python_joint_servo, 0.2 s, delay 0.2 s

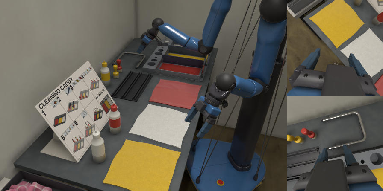R joints 36 4 110 1 -83 -2, 476 -495 949, 43 -29 -85, -55 -84 1, 51. L joints 30 -11 132 11 -92 -18, 417 360 979, 50 7 -86, 14 -99 0, 94. Torso joints 740. Base. Camera 789 1153 1708, -16 -81 -56, -98 20 0
right.servo_j([0.621, 0.074, 1.913, 0.013, -1.440, -0.040])
right.gripper.move(0.051)
left.servo_j([0.517, -0.191, 2.299, 0.184, -1.611, -0.317])
left.gripper.move(0.094)
torso.move(0.740)
base.move(0.000, 0.000, 0.000)

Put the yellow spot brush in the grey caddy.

right.servo_j([0.450, 0.149, 1.825, 0.003, -1.449, -0.008])
